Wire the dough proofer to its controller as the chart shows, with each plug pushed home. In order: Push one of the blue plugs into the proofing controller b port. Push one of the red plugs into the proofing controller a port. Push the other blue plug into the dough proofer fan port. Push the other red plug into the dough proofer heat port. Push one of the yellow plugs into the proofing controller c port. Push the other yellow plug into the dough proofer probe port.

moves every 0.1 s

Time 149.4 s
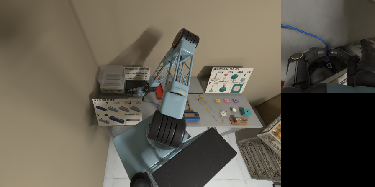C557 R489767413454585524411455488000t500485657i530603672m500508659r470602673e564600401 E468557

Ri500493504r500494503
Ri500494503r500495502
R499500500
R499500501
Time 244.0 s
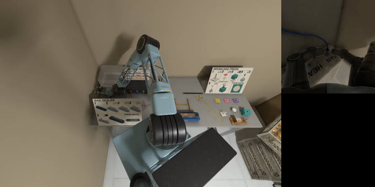C557 R406761412435573522425434499019t500478658i530625657m500520660r470620661e511612407 E468557

R501500500
Rr500503497
Rr500503497
R507495498500500498500r500503497
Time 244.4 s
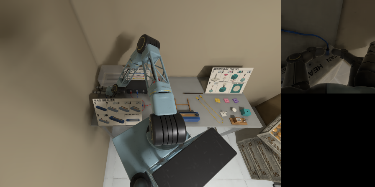C557 R406761412435573522425434499019t500478658i530625657m500520660r470617663e511612407 E468557

R519488496500500494500r500503497
R530482495500500491500e491456491
R534481494499500489500r500505496
R536484494499500489500r500506495
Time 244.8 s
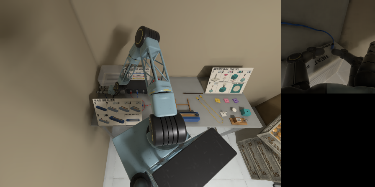C557 R418755410444580521418443500019t500478658i530625657m500520660r470617664e508598404 E468557

R536487494499500489500r500506495
R538491494499500489500r500505496
R538493496499501490500r500505496
R538495497499502491500r500504496
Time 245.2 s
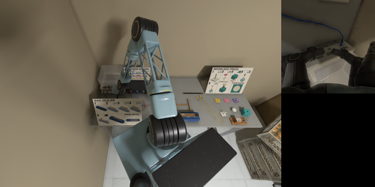C557 R433751408455587521411454501019t500478658i530625657m500520660r470623659e505584399 E468557

R539495498498502492500
R539495500498501492500r500503497
R540496499498501493500r500503497
R539497498498501493500
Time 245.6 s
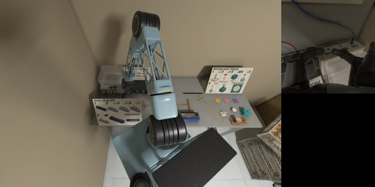C557 R449750407464591520407463503019t500478658i530625657m500520660r470621661e506576396 E468557

R538497497499502493500e502485493
R539497498499502492500r500503497
R540498497498502492500
R540498499498501493500r500503497
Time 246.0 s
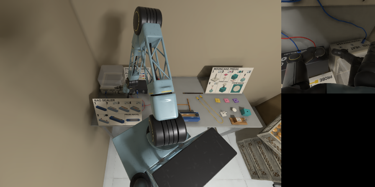C557 R465748407473595519404472506019t500478658i530625657m500520660r470619662e507570393 E468557

R540498498498501493500r500503497
R540497498499502493500r500503497
R539496498499502493500r500503497
R539498498499503494500r500503497
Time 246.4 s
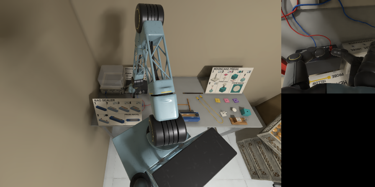C557 R481747406482597518402480508019t500478658i530625657m500520660r470617664e509566392 E468557

R540498498498505496500
R541498498498508497500r500505496
R540498498498509498500r500506495
R539498498498509498500r500506495
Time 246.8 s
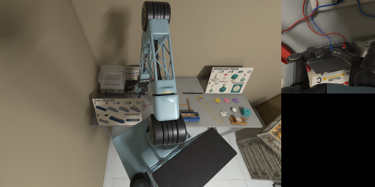C557 R497747405487598517403484519019t500478658i530625657m500520660r470618663e516564391 E468557

R539497499498509498500r500505496e529496500
R539496500499509499500r500505496
R539496500499509499500r500505496
R539498499499509499500
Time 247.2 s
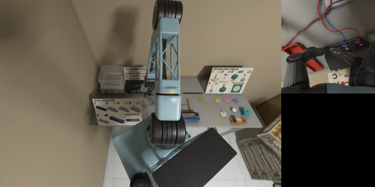C557 R513745405491598517406486531019t500478658i530625657m500520660r470623658e528562391 E468557

R538499499498509499500
R539500498498509499500
R541499499498509498500
R539498498499508498500
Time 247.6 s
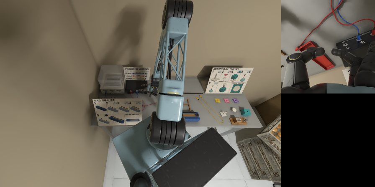C557 R529745405494599515410488543019t500478658i530625657m500520660r470625657e539562390 E468557

R532498499499507499500
R525499499499506499500
R518500500499504499500
R510500500
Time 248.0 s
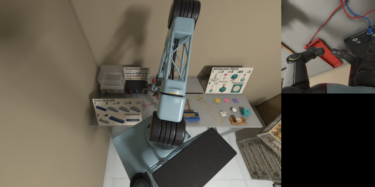C557 R539745404496599514414490549019t500478658i530625657m500520660r470625657e546561388 E468557

R504500500500501500500
R502500500
hold
hold
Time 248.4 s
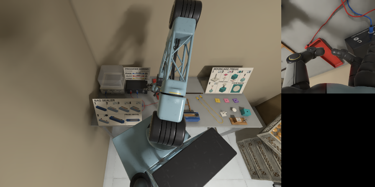C557 R539745405496599515414489550019t500478658i530625657m500520660r470625657e547561388 E468557

hold
R503500500500502500500t500498500m500502500
R507501500499505500500
R511501500499508500500
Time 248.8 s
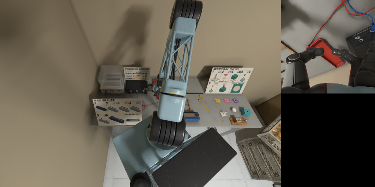C557 R541745404497599514416490554021t500477658i530625657m500521660r470625657e548561388 E468557

R513502500499510500500
R516503500500512500500
R519504500500514499500
R521506501499516499500
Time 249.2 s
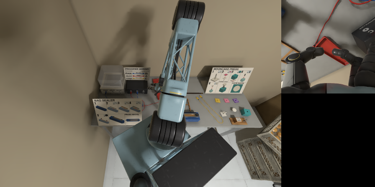C557 R548746404500599514427490568022t500476658i530625657m500522660r470625657e551562388 E468557

R520507501499516500500
R519507500499516500500
R518507499499515500500
R517508500499516499500
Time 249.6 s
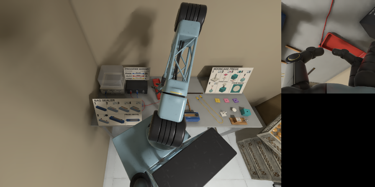C557 R555749405502599512444492582022t500476658i530625657m500522660r470625657e554565389 E468557

R517509500499516499500
R517510500499516500500
R516510500499515500500
R515510501499515500500
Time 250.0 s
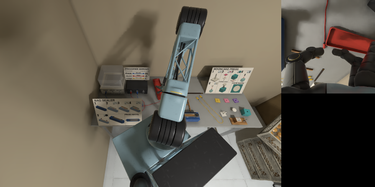C557 R562754405505599509463493593022t500476658i530625657m500522660r470625657e557569391 E468557

R514510501499515500500
R514511501499516500500
R515512501499516501500
R514513501499515501500
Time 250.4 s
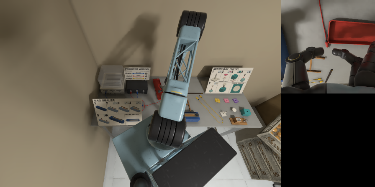C557 R568758405506600507485494599022t500476658i530625657m500522660r470625657e560573392 E468557

R514513502499515502500
R511513501499513502500
R509512502500511501500
R506509501500508500500
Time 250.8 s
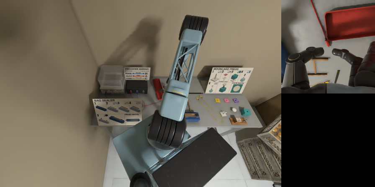C557 R572763406505600505502495600022t500476658i530625657m500522660r470625657e564578393 E468557

R503507501500506500500
hold
hold
hold
hold
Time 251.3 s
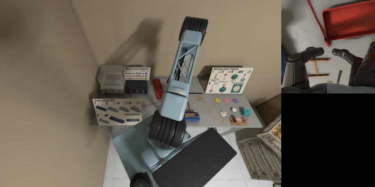C557 R573764406505600504506495600022t500476658i530625657m500522660r470625657e565580394 E468557

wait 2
R500502500500501500500
R499505499
R499506499500501500500
R499506499500501501500
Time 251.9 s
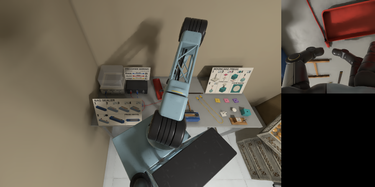C557 R573766406505600504507495600022t500476658i530625657m500522660r470625657e565582394 E468557

R500506500500502501500
R500506499500502500500
R500506500
R499506500500501500500
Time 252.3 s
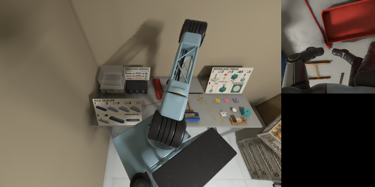C557 R572768406505600504509496599022t500476658i530625657m500522660r470625657e566584395 E468557

R500506500
R500506500
R500506500
R499506500
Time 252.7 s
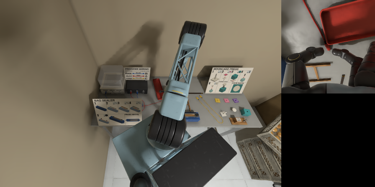C557 R572771406505600504510496599022t500476658i530625657m500522660r470625657e567586395 E468557

R500506499
R500505500
R500504500
R500503500
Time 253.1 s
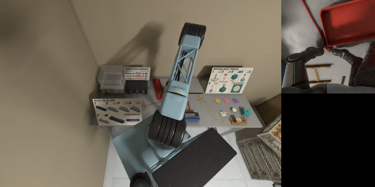C557 R572773406505600504510496599022t500476658i530625657m500522660r470625657e567589396 E468557

R500503499
R500503500
R500503500
hold
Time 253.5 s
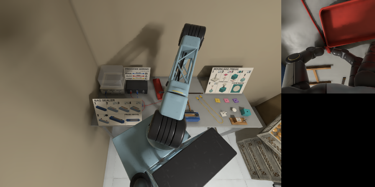C557 R572774406505600504510496599022t500476658i530625657m500522660r470625657e568590396 E468557

R500501500
hold
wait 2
R500500498t500504500m500498500
Rt500506500m500495500
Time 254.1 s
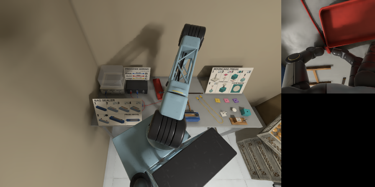C557 R572775406505600504510496599021t500477658i530625657m500521660r470625657e568590396 E468557

R499500497
R499500496t500504500m500495500
R500500495t500503500m500495500
R501500495t500503500
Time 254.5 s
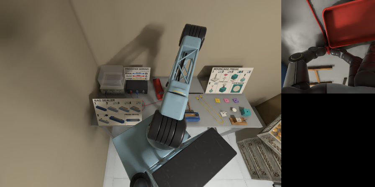C557 R572775404505600504510496599010t500482658i530625657m500515660r470625657e569590396 E468557

R502500495t500499499m500499499
R503500495t500500499i500496503m500498499r500496503
R504500495t500501499i500494505m500497499r500494505
R504500495i500493506r500493506
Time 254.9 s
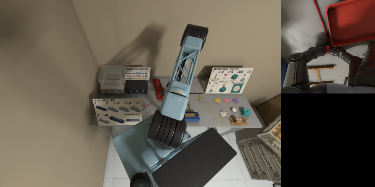C557 R573775402505600504510496599008t500482658i530621660m500514660r470621660e571590395 E468557

R504500496i500493505r500494505
R504500496500500499500i500494504r500494504
R504499496500499499500r500497502
R504499496500499499500i500499501r500498501
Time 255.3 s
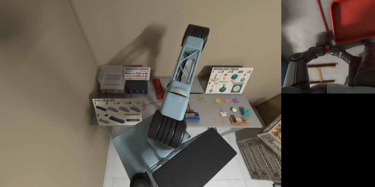C557 R575775401505600504509496599007t500483658i530614665m500513660r470614665e572590395 E468557

R505499496500499499500t500502499r500499501
R505500496
R504500496500499499500
R503500496500499498500m500498499
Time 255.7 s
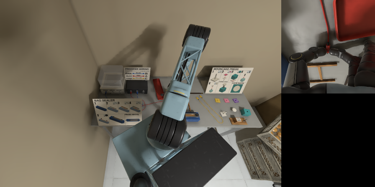C557 R577775399506600504508495600007t500483658i530614666m500513660r470613666e573590394 E468557

R504500496
R504501496500499499500
R505501496500499499500
R503500497
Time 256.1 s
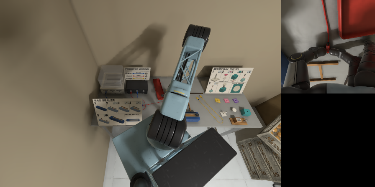C557 R579775398508600504506495600007t500483657i530614666m500513660r470613666e573590394 E468557

R502500498
hold
hold
hold
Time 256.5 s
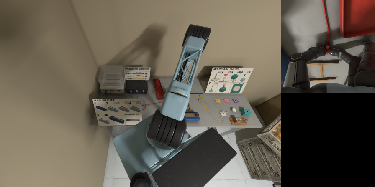C557 R579775397508600504506495600007t500483658i530614666m500513660r470613666e573590394 E468557

hold
Rt500501500m500499500
Rt500501500m500499500
Rt500499500m500501500
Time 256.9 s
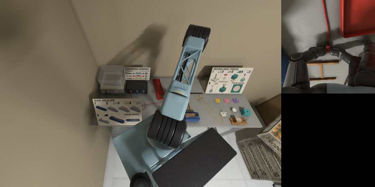C557 R579775397509600504506495600007t500483658i530614666m500513660r470613666e573590394 E468557

hold
Rt500498500m500502500
Rt500498500m500502500
Rt500496500i500504497m500505500r500504497
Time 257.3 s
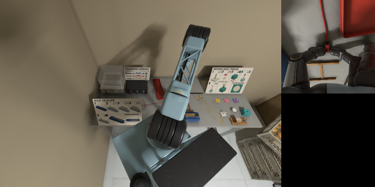C557 R579775397509600504506495600010t500481658i530614666m500515660r470613666e573590394 E468557

Ri500507495r500507494
Ri500508493r500509493
Ri500506495m500502500r500507494
Ri500504496r500505496
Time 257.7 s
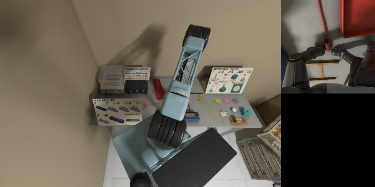C557 R579775397509600504506495600017t500479657i530621660m500519660r470622659e573590394 E468557

Ri500503498
R499500500500500499500
R498500500i500501499
R496500500
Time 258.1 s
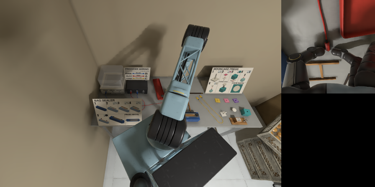C557 R579775397509599504506495600018t500478658i530625657m500520660r470624657e572590395 E468557

R496500499500500499500
R496501499i500504496
R496501500
R496500501i500505496e496500502
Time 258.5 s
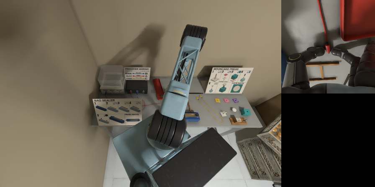C557 R577775397510599504506495600018t500478658i530622660m500520660r470624657e570591396 E468557

R496499501500500499500e494500502
R497500500i500502498
R498501500
R500501500
